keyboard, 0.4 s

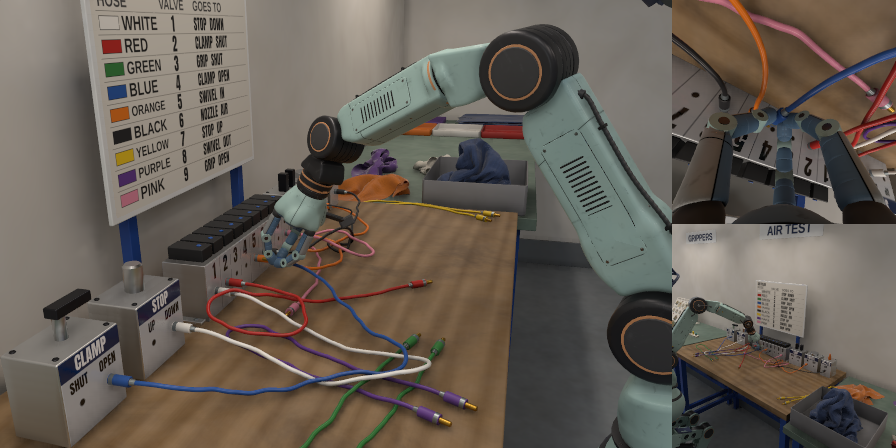R -111 399 1047, -43 89 12, -27 0 -96, 5, tips 0 -18 144, 4 5 145, -6 4 145. Base. Camera 461, 0 30 95, 100 1 0

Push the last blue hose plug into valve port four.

> a7 f8 s1 z10 thumb 0 -8 7 index 8 5 12 middle -8 4 12
